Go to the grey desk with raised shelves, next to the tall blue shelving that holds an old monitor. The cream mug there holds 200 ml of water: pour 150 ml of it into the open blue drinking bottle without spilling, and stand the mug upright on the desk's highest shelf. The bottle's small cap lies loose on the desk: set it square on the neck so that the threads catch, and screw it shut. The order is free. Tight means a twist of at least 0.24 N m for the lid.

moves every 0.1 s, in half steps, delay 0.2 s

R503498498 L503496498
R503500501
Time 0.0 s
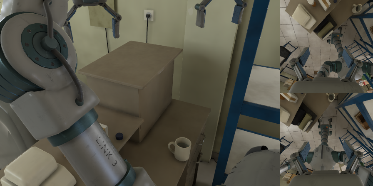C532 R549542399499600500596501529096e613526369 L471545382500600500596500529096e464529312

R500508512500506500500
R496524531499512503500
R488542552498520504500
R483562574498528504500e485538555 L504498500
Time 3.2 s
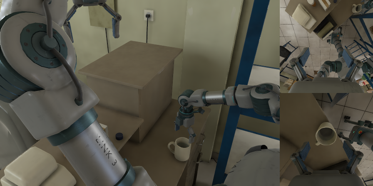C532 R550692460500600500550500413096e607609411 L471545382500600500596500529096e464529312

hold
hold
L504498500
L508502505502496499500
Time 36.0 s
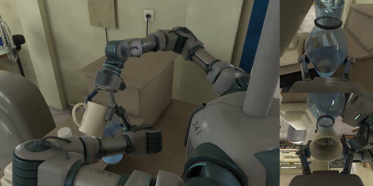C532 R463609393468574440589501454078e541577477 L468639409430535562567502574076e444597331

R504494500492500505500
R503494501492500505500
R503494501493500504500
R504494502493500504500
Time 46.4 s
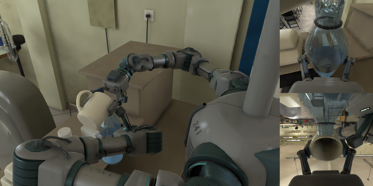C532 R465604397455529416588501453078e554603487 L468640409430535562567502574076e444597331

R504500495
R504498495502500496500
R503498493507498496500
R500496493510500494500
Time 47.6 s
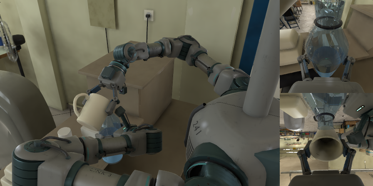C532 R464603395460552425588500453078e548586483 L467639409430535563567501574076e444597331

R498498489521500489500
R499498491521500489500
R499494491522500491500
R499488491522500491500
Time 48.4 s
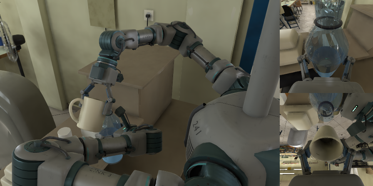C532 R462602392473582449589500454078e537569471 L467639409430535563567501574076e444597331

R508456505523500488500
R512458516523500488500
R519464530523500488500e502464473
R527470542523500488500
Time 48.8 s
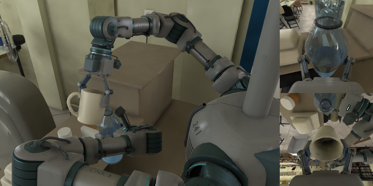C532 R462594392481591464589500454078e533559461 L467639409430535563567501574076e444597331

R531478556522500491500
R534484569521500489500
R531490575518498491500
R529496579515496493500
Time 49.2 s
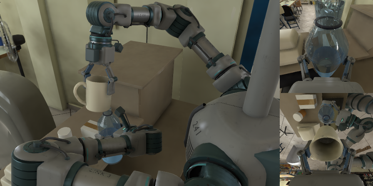C532 R467589401489598481589501454078e535552458 L467639409430535563567500574076e444597331

R525502581511496495500
R520504584507494496500e526514531
R517506586503494498500e528516532
R516508585502494499500e529522534
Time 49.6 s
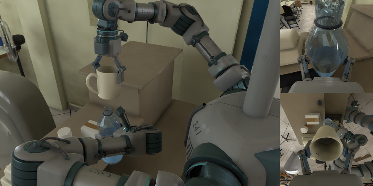C532 R472588415495599491589501455078e541553463 L467639409430535563567500574076e444597331

R516510585503494501500e525522532
R516510585504492500500
R515508583503492498500
R514508581502494499500
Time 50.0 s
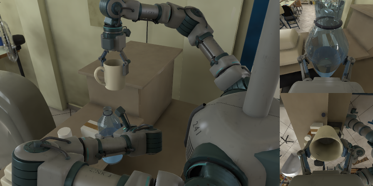C532 R475591437496600494592501460078e548557471 L467639409430535563567501574076e444597331

R512508582503494501500
R513508584504494500500
R515506583503494498500
R514506581502492499500e512514511
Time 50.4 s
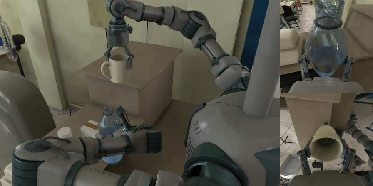C532 R477594453497600495594501465078e554562477 L467639409430535563567501574076e444597331

R514508581503492501500e509512511
R514506581504494500500e508512509
R514508581504494500500e503514508
R512508580504494500500e499516506
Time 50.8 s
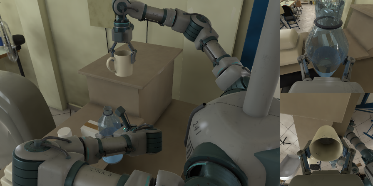C532 R480596473498600496595500470078e558566480 L468639409430535563567501574076e444597331

R511510578504494500500e490514504
R510512572502494499500e487512501
R505516561503496501500
R503520550503496501500
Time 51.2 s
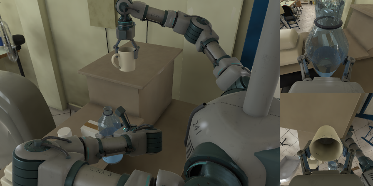C532 R482600494499600498597500475078e559569482 L468639409430535563567501574076e444597331

R500524538
R495526527
R495524518503500501500
R496518512
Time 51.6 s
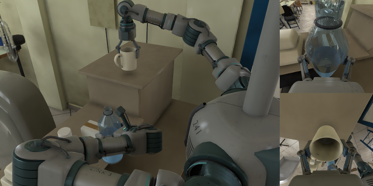C532 R483606507499600498598500478078e557572483 L468639409430535563567501574076e444597331

R499510506
R501504502
hold
hold
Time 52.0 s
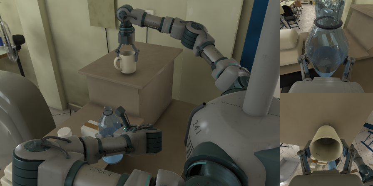C532 R482611511499600499598500478078e556574483 L468639409430535563567501574076e444597331

hold
hold
hold
R500492493
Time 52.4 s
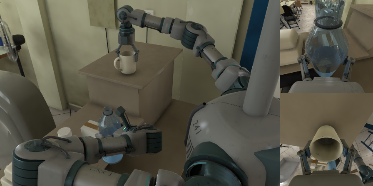C532 R482612511499600499598501478078e556575483 L468639409430535563567501574076e444597331

hold
hold
R504494495
hold
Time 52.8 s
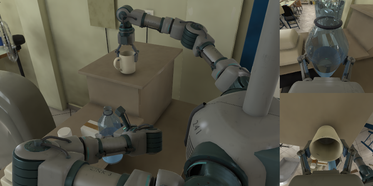C532 R482611511499600499598501478078e556574483 L468639409430535563567501574076e444597331

hold
R501498494
R501502494
R502504496
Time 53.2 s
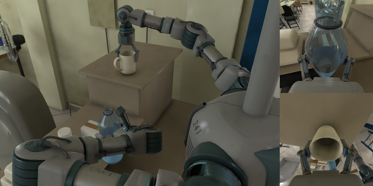C532 R482611511499600499598501478078e556575483 L468639409430535563567501574076e444597331

R502502496
R501502494
R501504494
R502492496
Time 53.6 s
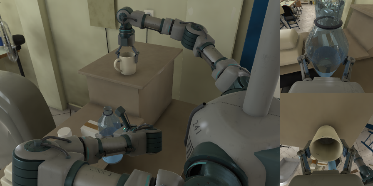C532 R482613511499600499598501478078e556575484 L468639409430535563567501574076e444597331

R502492496
hold
hold
hold
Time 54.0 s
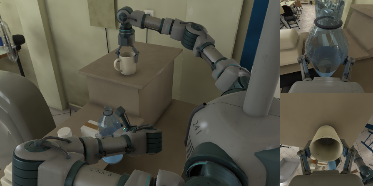C532 R482613511499600499598501478078e556575483 L467639409430535563567501574076e444597331

hold
R501496494502500499518
hold
hold
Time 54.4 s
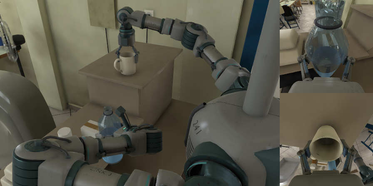C532 R482613511499600499598501478078e556575484 L468639409430535563567501574076e444597331

hold
hold
hold
hold
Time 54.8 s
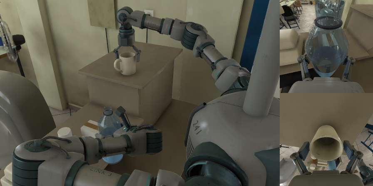C532 R482613511500600500598500478096e556575483 L468639409430535563567501574076e444597331

hold
R501488494
R501478494
R502464489500496500500
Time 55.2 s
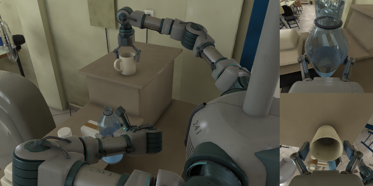C532 R482613511500600500598500478096e556575483 L468639409430535563567501574076e444597331

R502456477500490500500
R499454458500482500500
R498456437500472500500
R497466417500462500500
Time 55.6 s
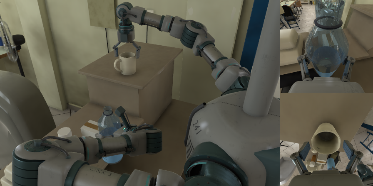C532 R482607509500600500598500481096e555573482 L468639409430535563567501574076e444597331

R497478402500454500494
R495490399500448500500
R495504399499444498482
R496522401497444499500e493504500
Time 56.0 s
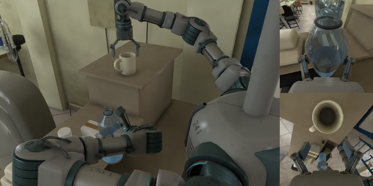C532 R481601495500600500600500504096e557570482 L468639409430535563567501574076e444597331

R496536403497442499483
R496546408497442499500
R495554413497444499491
R493566426499450498500
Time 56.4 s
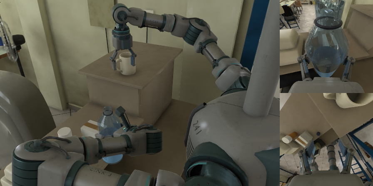C532 R480605472500600501587500549070e557570482 L467639409430535563567501574076e444597331

R492578439500456500500
R490586454498464501500
R489592467497470499500e477536501
R489598471498474501500
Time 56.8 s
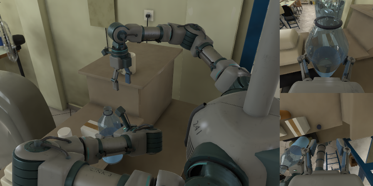C532 R478619456500600501562499578061e553576483 L468639409430535563567501574076e444597331

R490598473498474501503
R490598473500474500503
R488596474500476500500
R489588476500478500496
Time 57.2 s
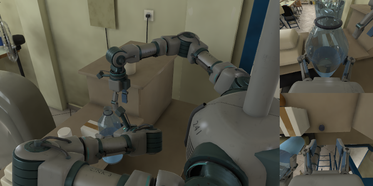C532 R476638450500600500547500588061e548585483 L468639409430535563567501574076e444597331

R492572479501480502500
R495550484499486503500
R500530488499492503500
R500512493
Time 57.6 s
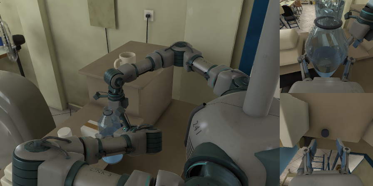C532 R473661445501600500528500596060e543595482 L467639409430535563567501574076e444597331

R502500496500498500500
hold
hold
R501496497
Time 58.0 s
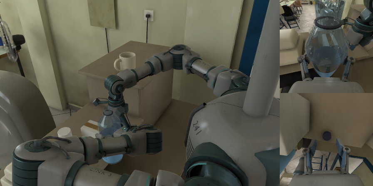C532 R472665444500600500525500597060e542597481 L468639409430535563567501574076e444597331

hold
hold
hold
hold
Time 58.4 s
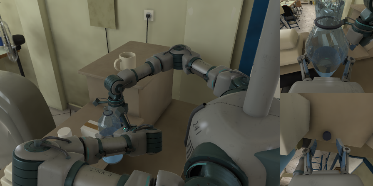C532 R472665444500600499524501597060e542597481 L468639409430535563567501574076e444597331

R502496499
R500498500
hold
hold
